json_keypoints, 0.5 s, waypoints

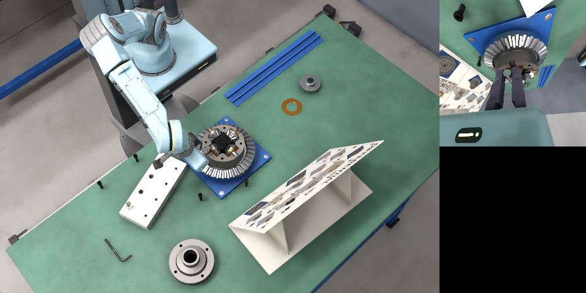R 554 -197 141, 0 36 -93, -100 3 1, 13. Base. Camera 1176 -578 1453, -39 30 -87, 66 75 -4
{"arm": {"points": [553.3, -240.1, 253.0, 570.0, -197.5, 140.9, 537.1, -196.6, 141.1]}, "base": [0.0, 0.0, 0.000]}

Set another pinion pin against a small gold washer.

{"arm": {"points": [554.2, -239.6, 222.5, 569.5, -194.6, 111.3, 540.1, -194.2, 111.3]}, "base": [0.0, 0.9, 0.000]}
